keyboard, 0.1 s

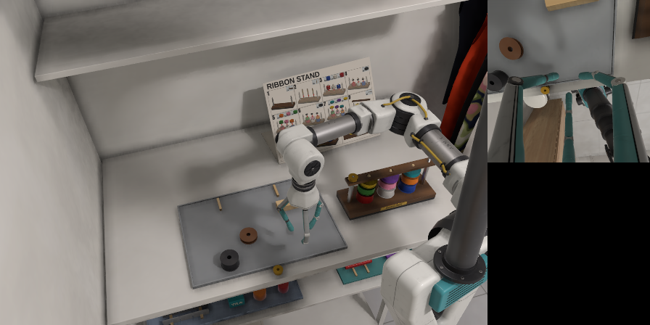R 101 1035 761, 1 100 0, 91 -1 -42, 48, tips 0 -30 200, 26 15 200, -26 15 200. Base. Camera 1133, -5 70 71, 100 7 0

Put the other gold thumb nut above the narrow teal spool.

> a14 f11 s13 q3 x1
